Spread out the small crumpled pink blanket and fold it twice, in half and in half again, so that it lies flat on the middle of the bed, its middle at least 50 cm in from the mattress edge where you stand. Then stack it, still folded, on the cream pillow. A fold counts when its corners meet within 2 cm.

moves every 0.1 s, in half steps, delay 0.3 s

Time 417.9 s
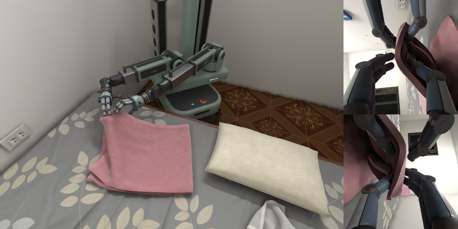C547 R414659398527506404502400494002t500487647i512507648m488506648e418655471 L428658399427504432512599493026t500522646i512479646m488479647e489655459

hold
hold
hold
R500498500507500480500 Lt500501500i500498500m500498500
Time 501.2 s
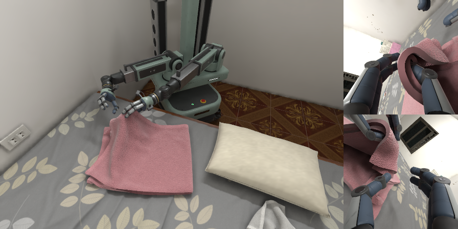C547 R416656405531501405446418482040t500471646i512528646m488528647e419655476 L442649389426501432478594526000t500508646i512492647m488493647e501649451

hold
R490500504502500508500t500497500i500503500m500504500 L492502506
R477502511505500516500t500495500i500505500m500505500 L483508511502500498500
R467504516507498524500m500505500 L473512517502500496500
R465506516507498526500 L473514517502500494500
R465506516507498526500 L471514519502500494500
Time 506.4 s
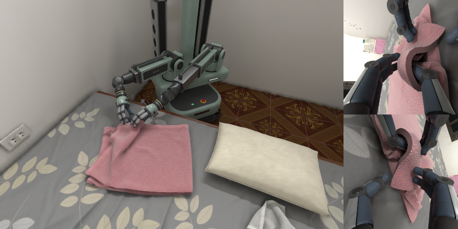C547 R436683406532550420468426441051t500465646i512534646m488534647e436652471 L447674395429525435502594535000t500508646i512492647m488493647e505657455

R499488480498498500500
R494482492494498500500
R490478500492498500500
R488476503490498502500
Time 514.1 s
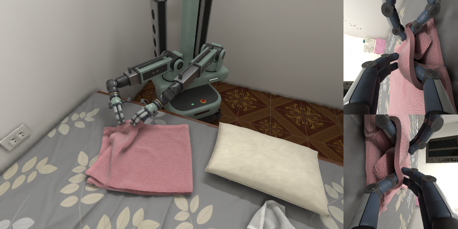C547 R429674398536531412505405469000t500490647i512508648m488506648e427654468 L447672394429525435502594535005t500512646i512489647m488490647e505656455

Lt500498498i500508499m500505498
R500496500 L500498500
R496494502 L496496502t500491496i500506497m500508496
R490494502 L490494502t500480491i500512493m500516493
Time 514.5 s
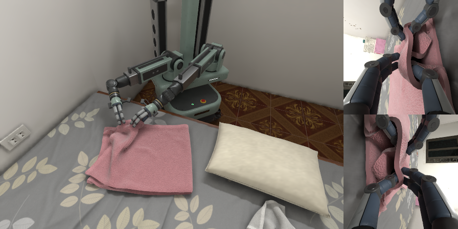C547 R429674398536531412505405469000t500490647i512508648m488506648e427654468 L447673394429525435502594535003t500512647i512491648m488491649e505657455

R486492503 L486492503t500470484i500519488m500523488
R482492503 L482492503t500468481i500522487m500526486
R476492505 L478492505
R470492505 L472490505
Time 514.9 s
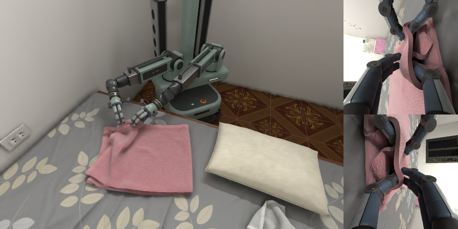C547 R429673399536531412505405469000t500490647i512508648m488506648e426654468 L446673394429525435502594535002t500513647i512494647m488493648e504656455

R466490508 L466490506
R464490508 L464490508
R464490506 L464490508
R466492506 L466490508
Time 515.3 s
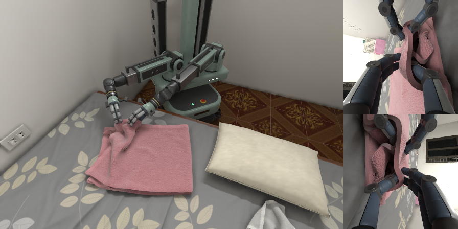C547 R425673399536531412505405469000t500490647i512508648m488506648e423653468 L442672395429526435502594535001t500512646i512495647m488493648e501656455

R472494505 L472494505
R480494505 L480496505
R490496502 L490498502
hold
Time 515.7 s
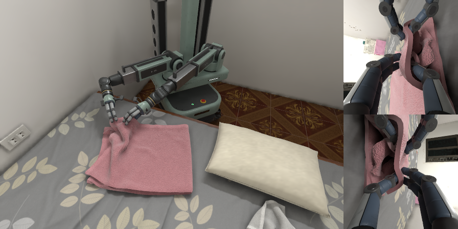C547 R418671400536531412505405469000t500490647i512508648m488506648e416652469 L435670396429525435502594535001t500512646i512495647m488493648e494654456

hold
R500498500
hold
hold
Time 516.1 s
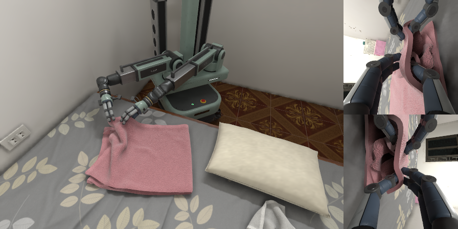C547 R416671401536531412505405469000t500490647i512508648m488506648e415652469 L433670397429525435502594535001t500512646i512495647m488493648e493654456

R506498500 L506496498
R512498497 L512496497
R522498497 L522496497
R528498499 L528498499
R534498498 L534498498
R536496498 L534498500
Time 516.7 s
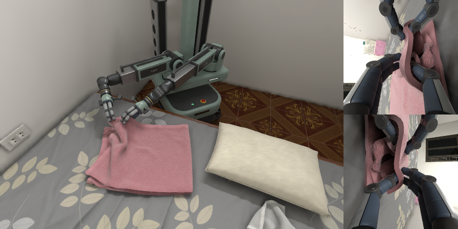C547 R417671401536531412505405469000t500490647i512508648m488506648e416652469 L435670396429525435502594535001t500512646i512495647m488493648e494654456

R536496498 L536498498
R534496498 L534498498
R528498499 L530498499
R522498499 L522498499
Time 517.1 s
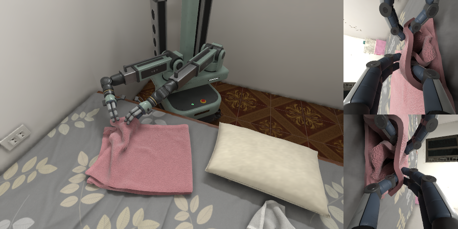C547 R422671400536531412505405469000t500490647i512508648m488506648e420652469 L440670396429525435502594535001t500512646i512495647m488493648e498654456

R514498499 L514498499
hold
hold
hold
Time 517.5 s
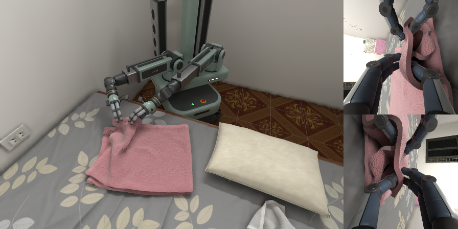C547 R427671400536531412505405469000t500490647i512508648m488506648e424652469 L444670396429525435502594535001t500512646i512495647m488493648e502654456

R506498500 L506498500
R510498498t500510495i500492496m500492496 L510500500
R514498497t500502497i500500498m500501498 L514502499
R516500497t500499498i500501498m500504498 L516502499
R516500497t500492499i500508499m500510498 L516502499
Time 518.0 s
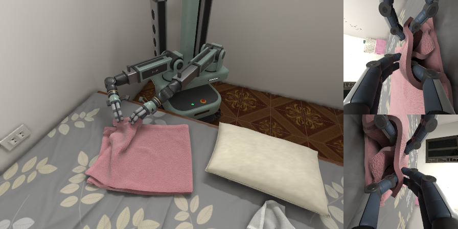C547 R428671400536531412505405469000t500490647i512508648m488506648e426652469 L445670396429525435502594535001t500512646i512495647m488493648e503654456

R516500495t500495500i500506500m500508499 L516500499
R512502495502500500500t500490500i500510500m500511500
R506504498504502498500t500495500i500506500m500506500 L506500500
R502506500506502498500t500494500i500507500m500507500
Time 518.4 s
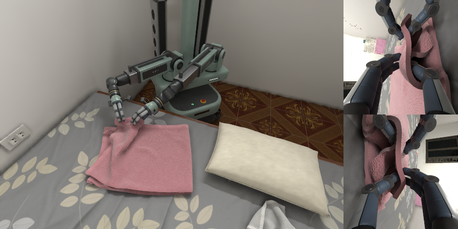C547 R430671399536531412505405469011t500485646i512513646m488513646e428652469 L448671396429525435501594535001t500512646i512495647m488492648e506655456

R498506502508502496500t500495500i500505500m500505500
R494506510512504493500 L502498500
R489508521516506489500t500496500i500503500m500503500
R485508529517508487500t500498500 L504498502
